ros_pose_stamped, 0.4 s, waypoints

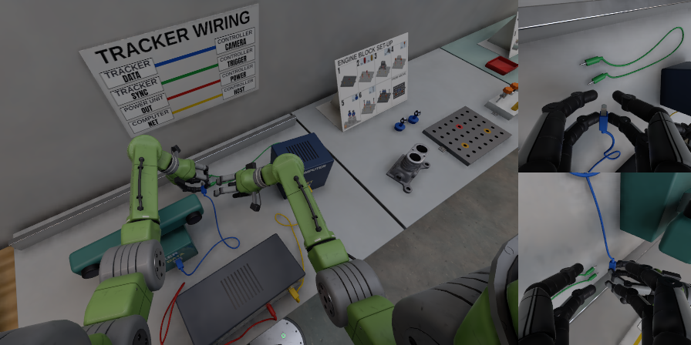R 536 53 970, 24 69 -68, -23 72 65, 59, tips 18 -38 147, 18 38 147, -18 22 146, -18 -22 147. L 595 138 930, 13 -44 -89, 7 -89 45, 20, tips 18 18 146, 18 -18 146, -18 -13 145, -18 11 145. Base. Head -6 55. Camera 106 -7 1667, 57 -6 -82, -11 -99 0
right_pose: {position: {x: 0.5358, y: 0.0525, z: 0.9696}, orientation: {x: -0.065, y: 0.914, z: 0.369, w: 0.157}}
right_gripper: {position: 0.0593}
right_thumb: {thumb_x: 0.0183, thumb_y: -0.0378, thumb_z: 0.1468}
right_index: {index_x: 0.0184, index_y: 0.0375, index_z: 0.1469}
right_middle: {middle_x: -0.0184, middle_y: 0.0217, middle_z: 0.1463}
right_ring: {ring_x: -0.0184, ring_y: -0.0216, ring_z: 0.1466}
left_pose: {position: {x: 0.5953, y: 0.1384, z: 0.9296}, orientation: {x: 0.971, y: 0.048, z: 0.055, w: 0.228}}
left_gripper: {position: 0.0203}
left_thumb: {thumb_x: 0.0184, thumb_y: 0.0183, thumb_z: 0.1461}
left_index: {index_x: 0.0184, index_y: -0.0180, index_z: 0.1462}
left_middle: {middle_x: -0.0184, middle_y: -0.0130, middle_z: 0.1455}
left_ring: {ring_x: -0.0184, ring_y: 0.0108, ring_z: 0.1447}
base: {forward: 0.0000, left: 0.0000, turn_left: 0.000}
head: {pan: -0.106, tilt: 0.958}

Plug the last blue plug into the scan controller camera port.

right_pose: {position: {x: 0.5357, y: 0.0525, z: 0.9699}, orientation: {x: -0.064, y: 0.913, z: 0.369, w: 0.159}}
right_gripper: {position: 0.0600}
right_thumb: {thumb_x: 0.0183, thumb_y: -0.0382, thumb_z: 0.1470}
right_index: {index_x: 0.0184, index_y: 0.0378, index_z: 0.1470}
right_middle: {middle_x: -0.0184, middle_y: 0.0216, middle_z: 0.1466}
right_ring: {ring_x: -0.0184, ring_y: -0.0217, ring_z: 0.1458}
left_pose: {position: {x: 0.6060, y: 0.1000, z: 0.9562}, orientation: {x: 0.927, y: -0.053, z: 0.122, w: 0.352}}
left_gripper: {position: 0.0198}
left_index: {index_x: 0.0184, index_y: -0.0180, index_z: 0.1461}
left_middle: {middle_x: -0.0184, middle_y: 0.0005, middle_z: 0.1396}
left_ring: {ring_x: -0.0184, ring_y: -0.0044, ring_z: 0.1377}
base: {forward: -0.0001, left: 0.0000, turn_left: 0.000}
head: {pan: -0.106, tilt: 0.957}
